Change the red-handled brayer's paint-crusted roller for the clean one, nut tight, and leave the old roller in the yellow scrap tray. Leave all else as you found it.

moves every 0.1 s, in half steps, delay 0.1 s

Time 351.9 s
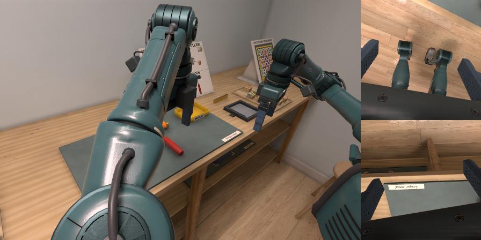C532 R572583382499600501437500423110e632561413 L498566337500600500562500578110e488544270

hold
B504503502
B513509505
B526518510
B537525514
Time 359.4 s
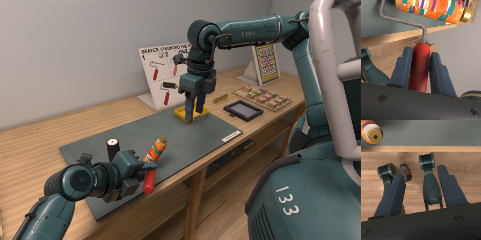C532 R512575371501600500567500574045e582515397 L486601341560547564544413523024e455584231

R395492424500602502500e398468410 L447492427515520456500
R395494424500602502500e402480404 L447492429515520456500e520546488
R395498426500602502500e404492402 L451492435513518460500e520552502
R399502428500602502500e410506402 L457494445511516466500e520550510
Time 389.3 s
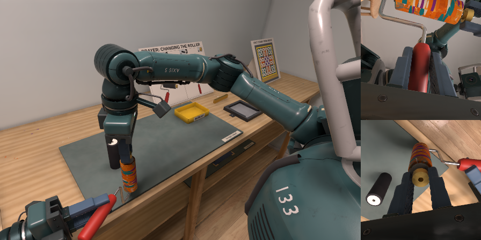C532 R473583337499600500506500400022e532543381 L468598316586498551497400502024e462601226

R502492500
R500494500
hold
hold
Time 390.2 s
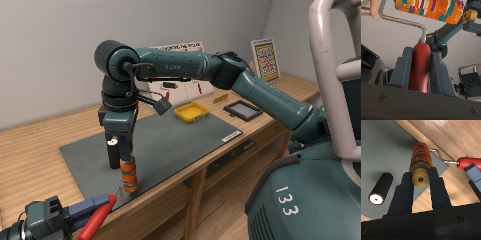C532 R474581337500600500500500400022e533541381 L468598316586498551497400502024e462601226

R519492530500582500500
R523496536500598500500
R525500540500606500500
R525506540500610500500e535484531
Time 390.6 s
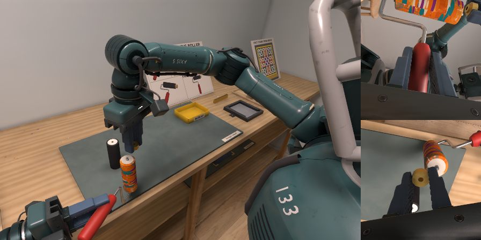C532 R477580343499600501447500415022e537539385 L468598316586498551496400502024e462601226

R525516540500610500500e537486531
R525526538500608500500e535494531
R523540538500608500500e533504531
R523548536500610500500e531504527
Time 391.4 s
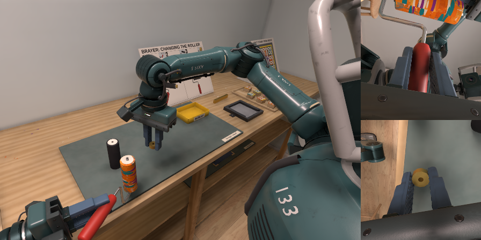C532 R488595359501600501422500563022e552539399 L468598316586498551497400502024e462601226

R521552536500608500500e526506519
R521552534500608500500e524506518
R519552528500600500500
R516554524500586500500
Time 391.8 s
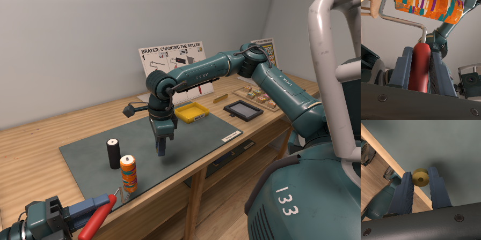C532 R491605366501600500480500598022e556540402 L468598316586498551496400502024e462602226

R510554516500562500500
R506550510500542500500
R504540504500524500500
R502528502
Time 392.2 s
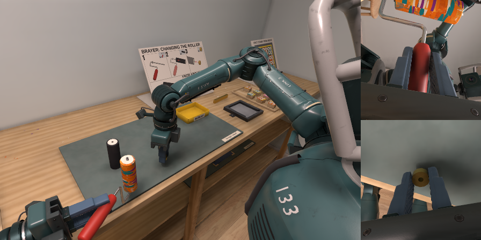C532 R494618369501600499531500595022e558544405 L468598316586498551497400502024e462601226

R500516500500502500500
R500510500500502500523
hold
hold
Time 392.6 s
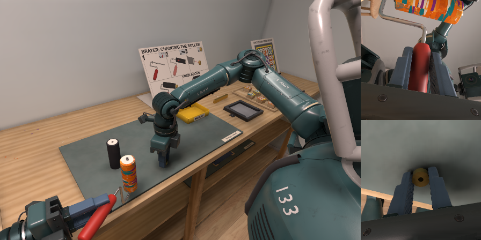C532 R494621370501600499533501594030e557545405 L468598316586498551497400502024e462602226

hold
hold
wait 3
R498490500502500504518
R498480500504500508500
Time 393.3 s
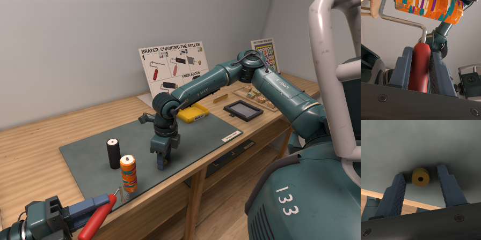C532 R494621370501600499533501594045e557545405 L468598316586498551497400502024e462602226

R496464492504500514500
R494452482506500522500
R489442470511500532500e524456494
R487440458515500540500
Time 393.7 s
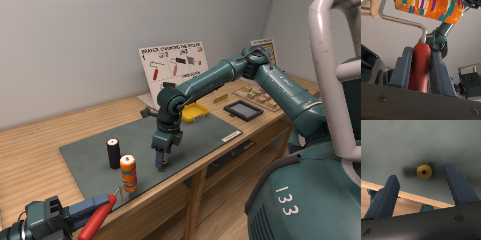C532 R493614368491600503533501594063e561541405 L468598316586498551496400502024e462602226

R485444446517500546500
R485448438519500550500
R485448434519500552500
R483446432517500552500
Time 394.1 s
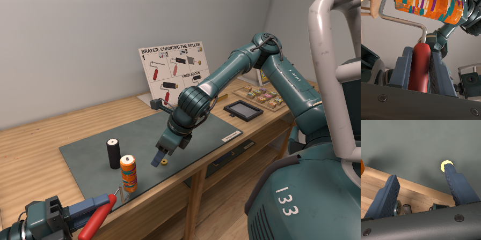C532 R490602358460590515533500594063e563531401 L468598316586498551496400502024e462602226

R479446428515500550500
R473450429515500548500
R463462437515500542500e439478435
R455478451511500534500e441490439
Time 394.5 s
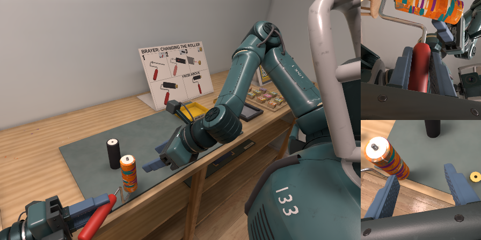C532 R484590341428564525533500594063e551522387 L468598316586498551497400502024e462602226

R451496473506500524500e453506459
R452512493504500514500e464518479
R458520507502500508500e476520492
R468518511
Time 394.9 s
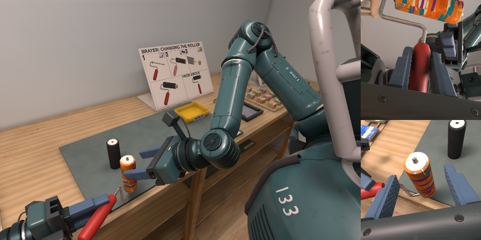C532 R475589336419552528533501594063e544524381 L468598316586498551497400502024e462602226

R480512506
R490506502502498500461
R496502500
R500500500500500500500
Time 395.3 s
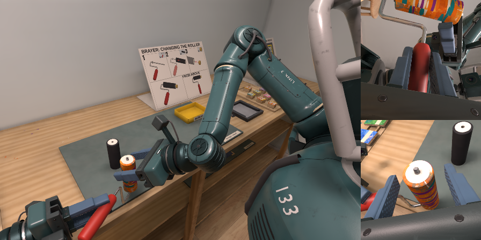C532 R470592337418550528533500595055e542526381 L468598316586498551497400502024e462601226

hold
R500500500
hold
hold
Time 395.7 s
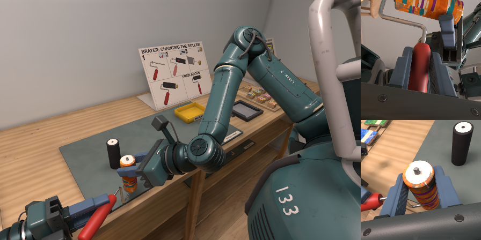C532 R470592337418550528533501594035e542526381 L468598316586498551497400502024e462601226

hold
R500494500
R500484500
R500462500
R500442500
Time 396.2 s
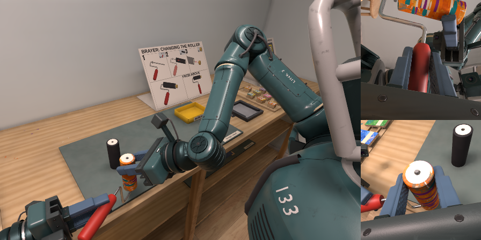C532 R470588337418551528533501594035e544525382 L468598316586498551496400501024e462602226

R500420500e540458501
R500406500e546454499
R502406500e544460501
R502418500e536470501
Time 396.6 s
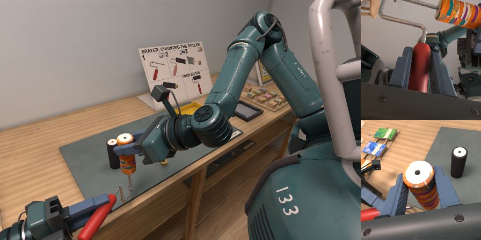C532 R471570337418551528533501594035e552516382 L468598316586497551496400501024e462602226

R500442500e526480499
R500462500
R498482500
hold
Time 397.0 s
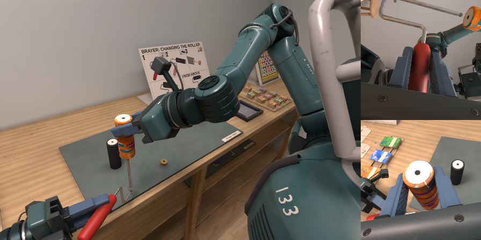C532 R470561337418551528533501594035e556513382 L468598316586498551496400501024e462602226

R500500500
hold
R502500504
R506500516504500494500
R511500534508498486500
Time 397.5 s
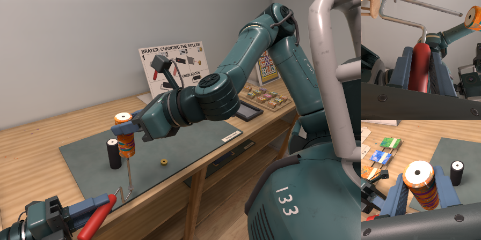C532 R471561338419551528533500594035e556513382 L468598316586498551496400501024e462602226

R521506562514496476500
R530516587517494464500
R538532605521490452500e551514545
R542546617525488446500e545518543
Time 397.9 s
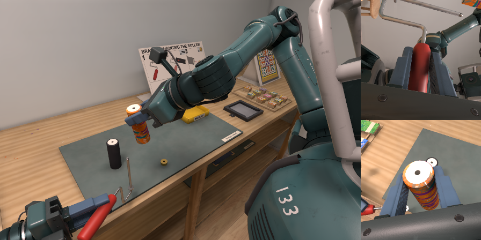C532 R477565356433567532526480595035e566516391 L468598316586498551496400501024e462602226

R546554619525484442500e537526541
R546560621521482440500e527530537
R546560619517480438500
R546558619515478438500
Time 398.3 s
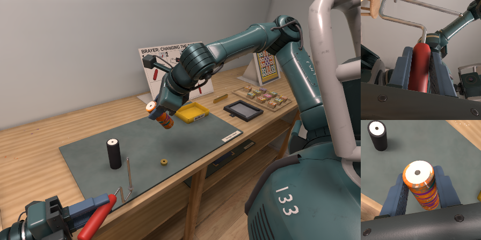C532 R486577381461585537500460592035e572522399 L468598316586498551496400501024e462601226

R548558621511476438500
R548558621507474438500
R548556619501474438500
R546554617499474440500e482530510
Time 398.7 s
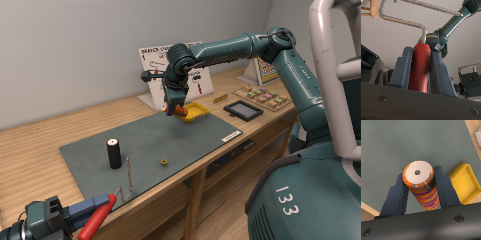C532 R496588403491592537470462587035e573528404 L468598316586498551496400501024e462602226

R546554617495474442500e474530507
R546550615493476444500
R542544609491478450500
R536536595491482458500
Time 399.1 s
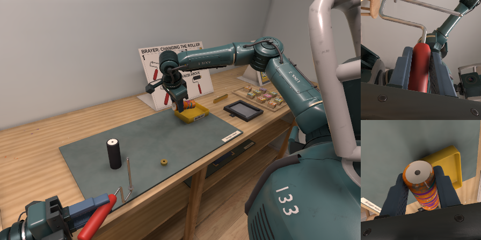C532 R507601431527591533442488580035e566537406 L468598316586498551496400501024e462602226

R525522570493488472500
R515510544498492484500
R506502522500494492500
hold
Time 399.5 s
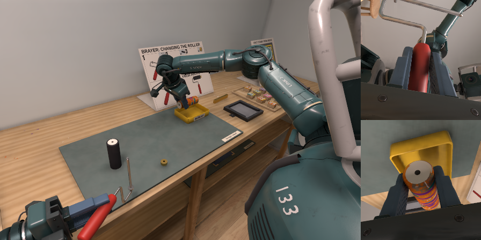C532 R511604441538587531436500577035e562542406 L468598316586498551496400501024e462602226

hold
hold
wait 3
R498500500
hold
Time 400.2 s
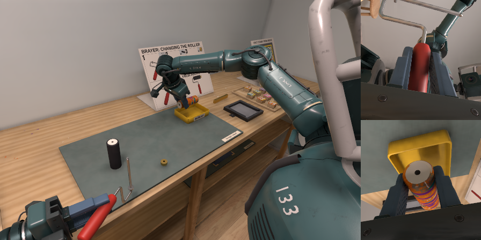C532 R511604441538587532435500576035e562542406 L468598316586498551496400501024e462602226

hold
hold
R506502504
R514508512
R524520522
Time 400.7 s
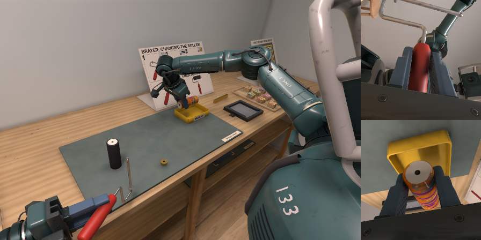C532 R511604442538587532435500576035e562542406 L468598316586498551496400501024e462602226

R530532525500502500500
R528542523
R522546520e516530516
R514542512e510528512
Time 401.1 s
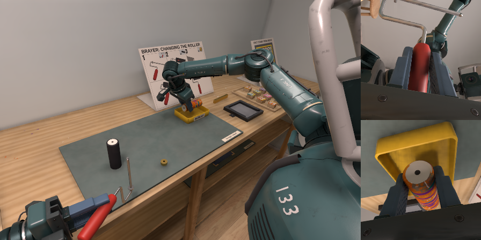C532 R517612447538587531436500577035e566545409 L468598316586498551496400501024e462602226

R506534506e502520506
R500522502502500500500
R500514500502500500514
R500506500500500500511
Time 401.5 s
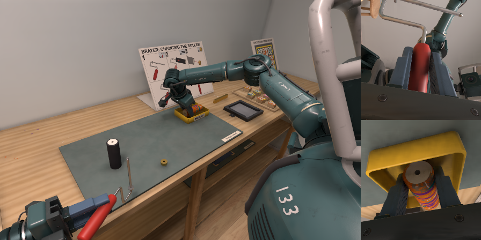C532 R518618448538587532436500577036e567549410 L468598316586498551496400501024e462602226

hold
hold
hold
hold
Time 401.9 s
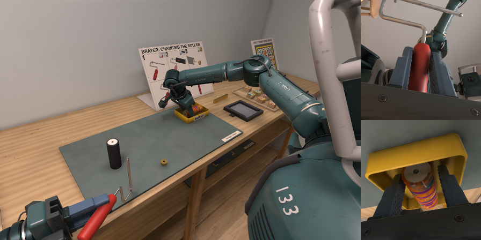C532 R518619448538587532436500577046e567550410 L468598316586498551496400501024e462602226

hold
R498490498
R496480496500500502500
R488464488498500506500
R480452476494502512518
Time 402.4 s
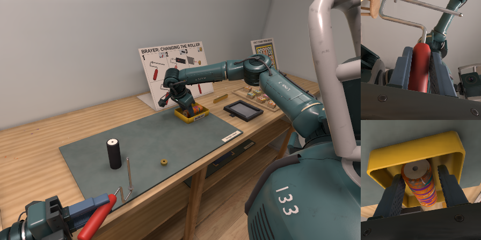C532 R518617448538587532436500577046e567549410 L468598316586498551496400501024e462602226

R465446455488504524500
R453448433483504534500
R440458413477504546500
R432470401473506553500
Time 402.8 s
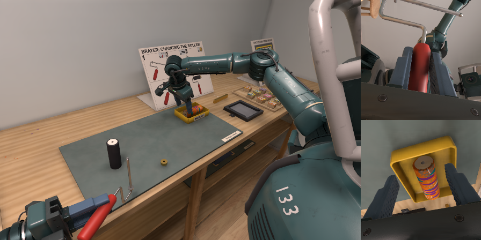C532 R509605436520596522438494579064e573544411 L468598316586498551496400501024e462602226

R428480397469508557500
R426484395467508557500e538512511
R426484395465508559500e536516511
R428480395463508559500e532522511
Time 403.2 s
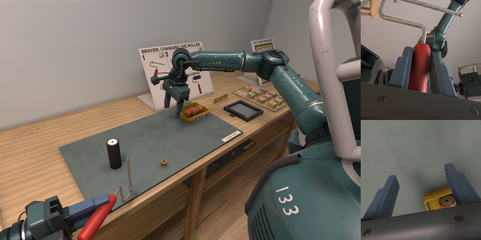C532 R496601418486599504445489583064e580545413 L468598316586498551496400501024e462602226

R430480397461506557500
R430480399461504555500
R430482397459504553500
R432484397461504551500
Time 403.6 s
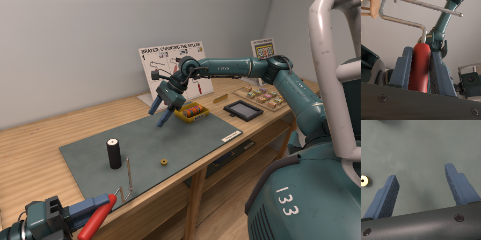C532 R479596393444580478454492588064e585553415 L468598316586498551496400501024e462602226

R438492405467502543500
R444500413473502533500e470518499
R459508433482500522500
R473510457490500514500
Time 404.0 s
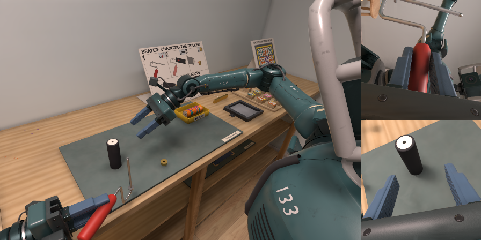C532 R468594376426557465457499590064e581557416 L468598316586498551496400501024e462602226

R488508480
R496504494498500502500
R500500498
hold
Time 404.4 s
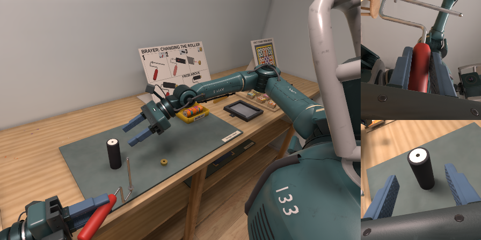C532 R464595370422551463457500590064e578558415 L468598316586498551496400501024e462602226

R498500500
R492506496
R484512492
R472520487
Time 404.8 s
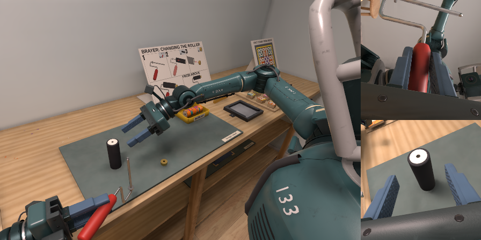C532 R462596369422551463457500590064e576558415 L468598316586498551496400501024e462602226

R462526481
R460528479
R464524483
R476516488
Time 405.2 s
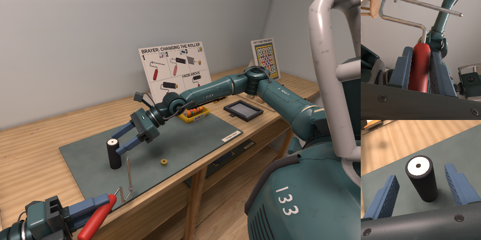C532 R454602365422551463457500590064e567560412 L468598316586498551496400501024e462602226

R486508494
R494502498
hold
hold
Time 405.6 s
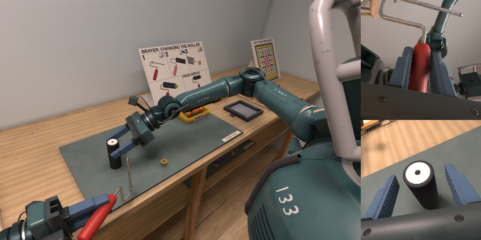C532 R453603364422551463457501590064e565560411 L468598316586498551496400501024e462602226

R500500500500500500460
hold
hold
hold
hold
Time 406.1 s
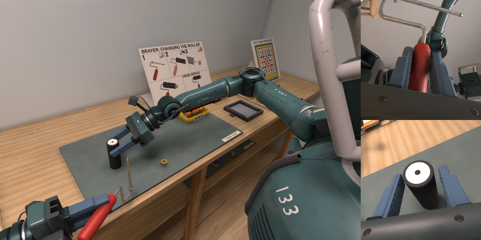C532 R453603364422551463457501590039e565560411 L468598316586498551496400501024e462602226

hold
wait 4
R502500502
hold
hold
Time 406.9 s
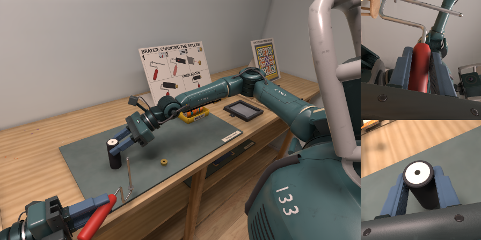C532 R453603364422551463457501590034e565560411 L468598316586498551496400501024e462602226

hold
R502494500
R502482500
R502458500500502500500
R502436500500506500500
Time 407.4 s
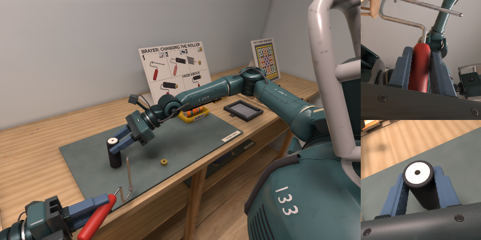C532 R453601364422551463457501590034e565560411 L467598316586498551496400501024e462602226

R506418492502512498500
R510408482502520496500
R515416470500528494500e502428482
R519428468500534494500e496448482
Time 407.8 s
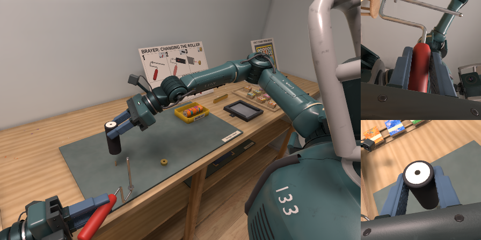C532 R454583362420552472467500594034e567548410 L468598316586498551496400501024e462602226

R523432462500542496500
R529428451500550496500
R535430443500554498500
R539440439500550500500
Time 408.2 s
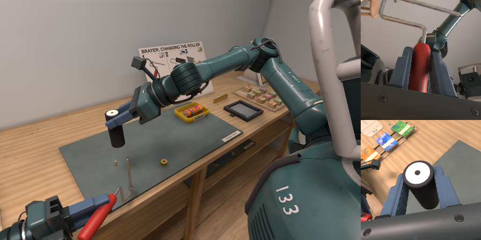C532 R460569353417555499499501600034e564536405 L468598316586498551496400501024e462601226

R539458441500544502500e463432431
R535476445500536502500e465442431
R529492453500528502500
R523506466500518502500
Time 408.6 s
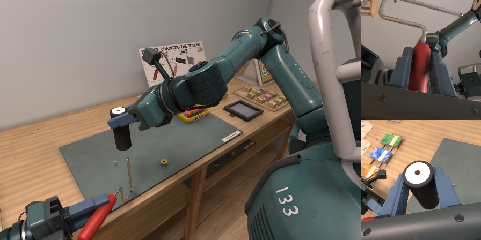C532 R468561342419554524528500596034e556522391 L468598316586498551496400501024e462602226

R516510478500510500500
R506510488
R502508496
R500504500
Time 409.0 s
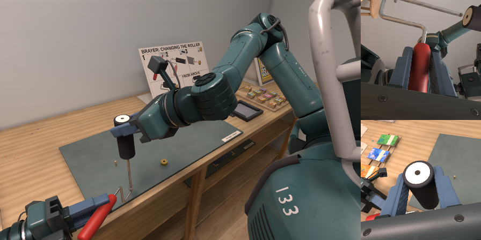C532 R470563337421554529535500594034e552519385 L468598316586498551496400501024e462602226

hold
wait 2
R500502500500500502500
R500504498
R502506498502500502500
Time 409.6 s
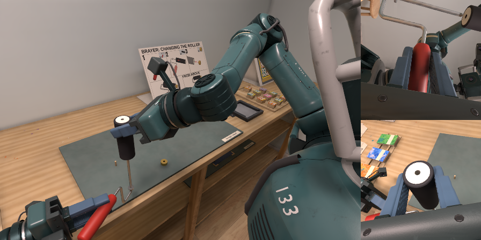C532 R470563337420553529534501594034e552519385 L468598316586498551496400501024e462602226

R502508498502500504500
R500510500
R500512500
R500510500
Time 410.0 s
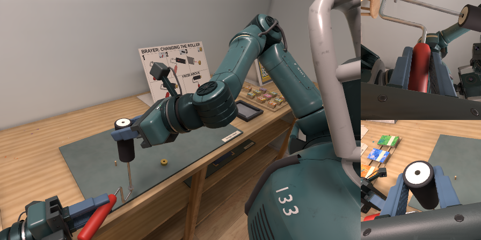C532 R470565337419551529534500594034e551520385 L468598316586498551496400502024e462602226

R502510500
L500496500502500500500
hold
hold
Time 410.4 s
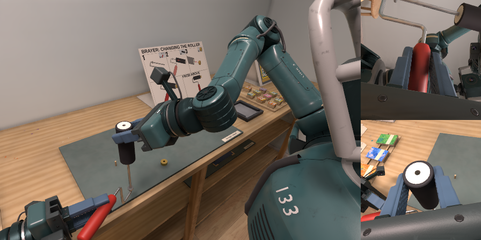C532 R471566337419551529534500594034e551520385 L467598316586498551497400502024e462601226

R498492498
R500486500
R500480500
R500482500
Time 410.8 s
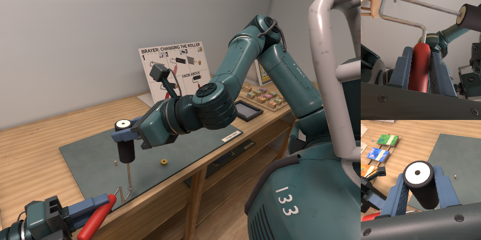C532 R470565337419551529534500594034e551520385 L467598316586498551497400501024e462601226

hold
R500496500
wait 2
R500500500
R500504500
